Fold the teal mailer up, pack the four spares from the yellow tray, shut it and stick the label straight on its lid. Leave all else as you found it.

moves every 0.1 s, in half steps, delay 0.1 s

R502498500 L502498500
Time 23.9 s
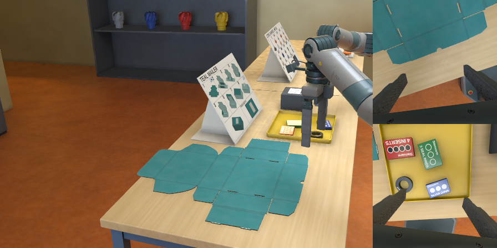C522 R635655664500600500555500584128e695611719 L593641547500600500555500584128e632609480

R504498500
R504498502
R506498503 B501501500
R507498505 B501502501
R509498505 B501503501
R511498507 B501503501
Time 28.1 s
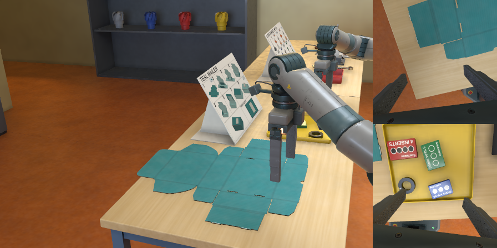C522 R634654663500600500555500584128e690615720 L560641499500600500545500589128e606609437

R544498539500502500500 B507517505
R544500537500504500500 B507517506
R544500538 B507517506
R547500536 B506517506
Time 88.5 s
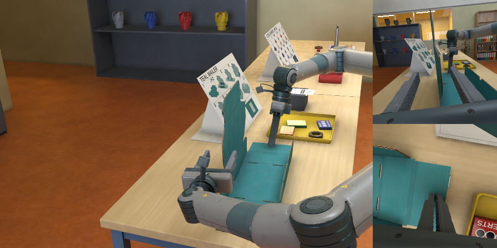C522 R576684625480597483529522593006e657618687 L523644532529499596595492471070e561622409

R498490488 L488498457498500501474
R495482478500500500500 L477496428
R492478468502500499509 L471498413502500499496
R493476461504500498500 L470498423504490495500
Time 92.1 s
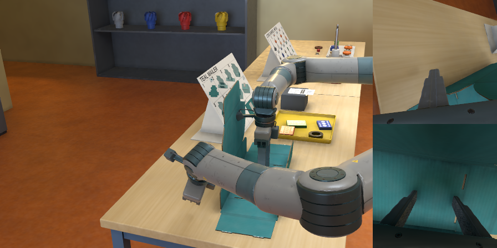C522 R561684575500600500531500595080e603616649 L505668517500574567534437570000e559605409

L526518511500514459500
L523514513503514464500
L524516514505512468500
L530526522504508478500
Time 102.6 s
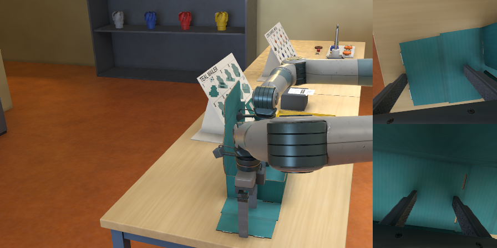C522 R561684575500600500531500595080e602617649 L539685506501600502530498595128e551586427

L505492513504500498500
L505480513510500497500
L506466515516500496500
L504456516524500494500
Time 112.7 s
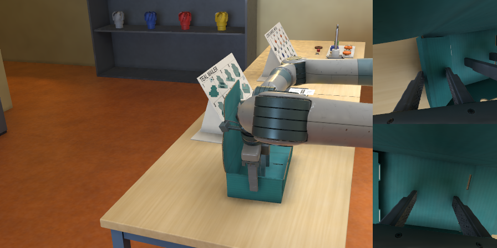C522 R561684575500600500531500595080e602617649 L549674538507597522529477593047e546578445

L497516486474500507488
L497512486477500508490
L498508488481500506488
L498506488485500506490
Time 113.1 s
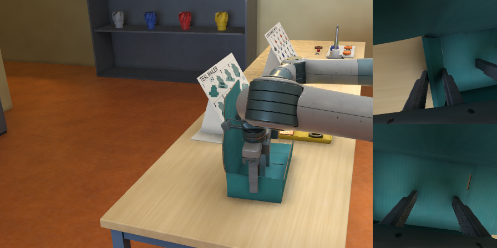C522 R561684575500600500531500595080e602617649 L548676536502600507530492595025e545575454

L499506489488500504490
L499506489490500503500
L499508489492500502490
L499508489494500501490
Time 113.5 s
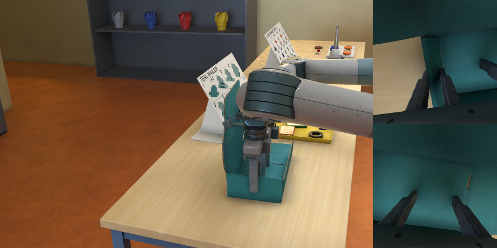C522 R561684575500600500531500595080e602617649 L548676535500600502530498595022e545574457

L499508489496500500490
hold
hold
hold
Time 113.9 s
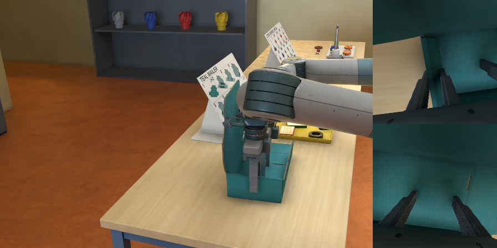C522 R561684575500600500531500595080e602617649 L548676535500600502530498595022e545574456

L501504497494500501514
L504504503494500501512e498494526
L505512509
L507520512
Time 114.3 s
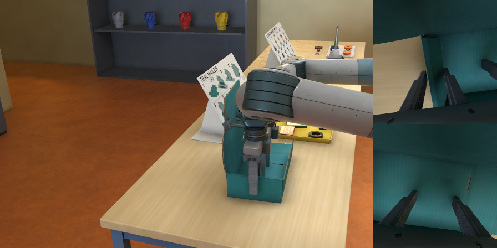C522 R561684575500600500531500595080e602617649 L548677535500600500530500595034e545574459

L505528509
L501530506
L499522503
L501514502500500500497
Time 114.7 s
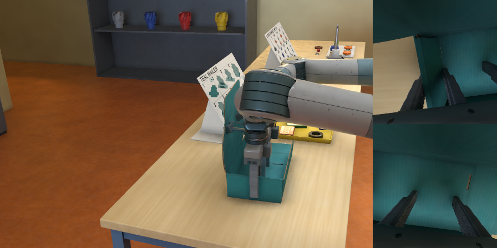C522 R561684575500600500531500595080e602617649 L548682537500600500530500595034e544576461

L501506497
L500504496500500500490
L500504491500498500490
L499504489498498501490
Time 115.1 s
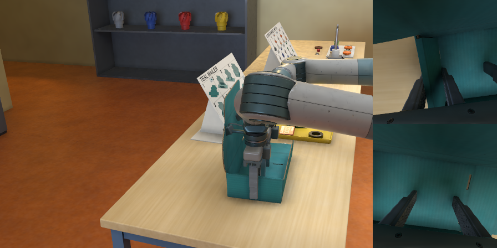C522 R561684575500600500531500595080e602617649 L548682536500600501530499595029e544577460

L498504488498500501490
L497504486498500501490
L497504486496500500490
L498504488494500501490
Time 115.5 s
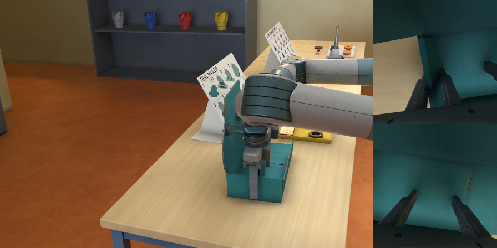C522 R561684575500600500531500595080e602617649 L548682535500600502530498595021e544577458

L497504490494500501490
L498504492496500502490
L499504494496498502491
L500504496496498502493
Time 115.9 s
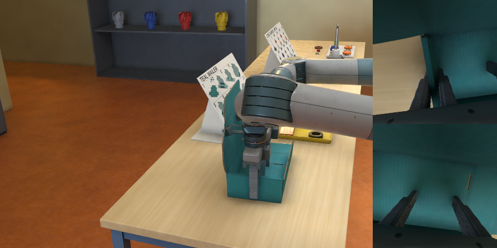C522 R561684575500600500531500595080e602617649 L547682534500600501530499595012e544577458

L501504497496500502494
L501504497498500501495
L500504500500500500495
hold
hold
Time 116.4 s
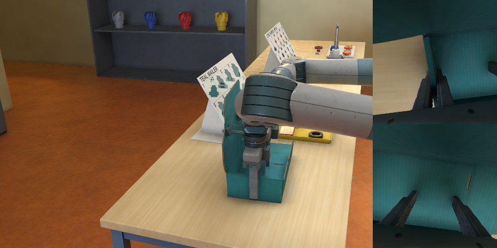C522 R561684575500600500531500595080e602617649 L547682534500600500530500595008e544577458

R504494507500500500494 L501502502
R506478515498500501476
R515462535493502504500 L500500500500502500500
R524456553484502509479 L499500498
R532466571477504512500 L500500496500504500500
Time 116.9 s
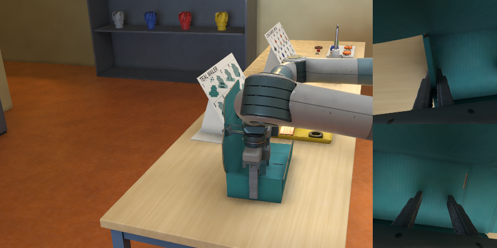C522 R562681579499600498531502595042e607615656 L547682534500600500530500595008e544577458

R534478584470506516480 L499500494500504500500
R536486592468506517500 L498500492500506500500
R535490595467506518485 L499498489500506500500e502498495
R529494591467506518500 L499498489500506500500
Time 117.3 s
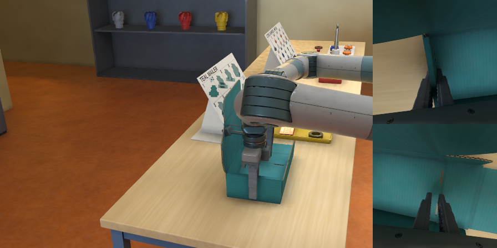C522 R567677591490598483533519593015e624618671 L547682533500600500532500595008e544577457

R519494585468506520500 L499498489500506500500
R505496572468506520500
R492498561468506520500
R484502554468506520500
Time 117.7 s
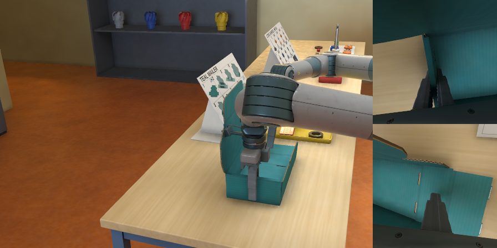C522 R570676608477590463532543584000e655623686 L546682532500600500536500593008e544576455

R477504554468506520500 L502500499
R468506554470506521500
R457504551470506521500
R442506540474506519500e512526498
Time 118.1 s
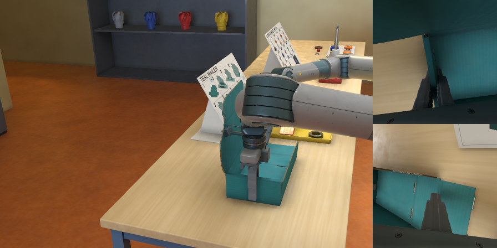C522 R566677617466578447528562573000e667628688 L546682532500600500536500593008e544576455

R430506526479506516500
R429506504486504512500
R440504485490504507500
R454504466
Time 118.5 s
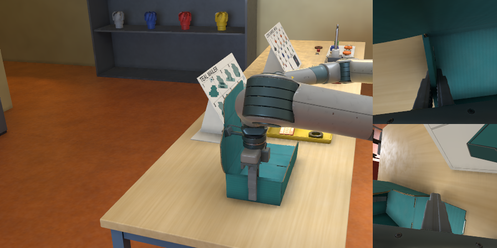C522 R554678621458567439524573564000e663632687 L546682532500600500536500593008e544576455

R469504455
R480504454
R488500465501500502500
R495500478
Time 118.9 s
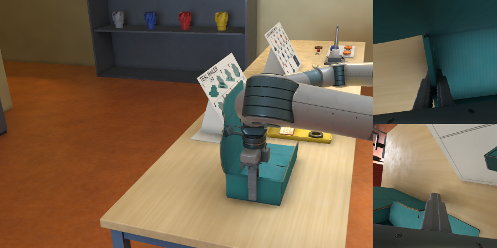C522 R549679615457566439524574563000e658634685 L546682532500600500536500593008e544576455

hold
hold
hold
hold
hold
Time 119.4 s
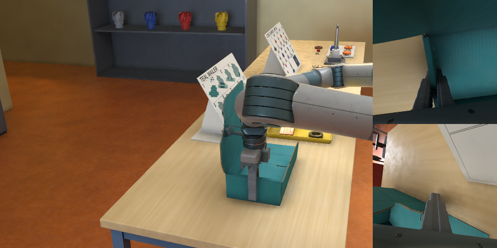C522 R548679613456566439524574563000e657634684 L546682532500600500536500593008e544576455

hold
L502500495
hold
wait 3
R518496495 L502502499
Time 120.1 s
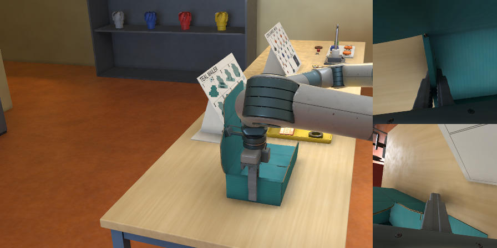C522 R548679613456566439524574563000e657634684 L546682531500600500536500593008e545576455

R538494491 L502506499
R557494479502500499500
R564494468505500497500
R560496456513500495500
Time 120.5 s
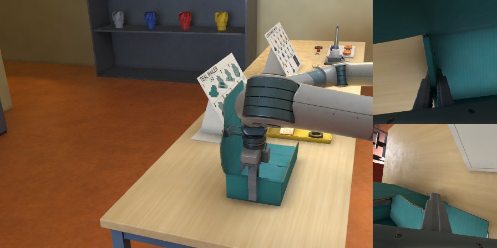C522 R556679610456567440524573564000e663633686 L546682531500600500536500593008e544577455

R550498450522500490500e483472502
R538498443528500489500
R523498438533502489500
R509498432535502490500
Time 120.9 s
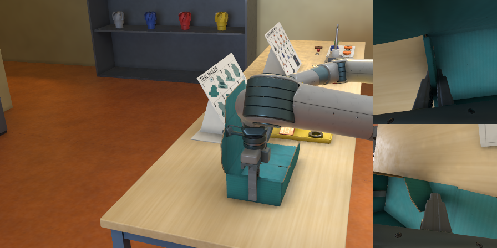C522 R563679601460577451528561574000e657629686 L546682531500600500537500593008e544577455

R493498429538502491500
R483500434537502493500
R479502445537504496500
R479502457532504496500
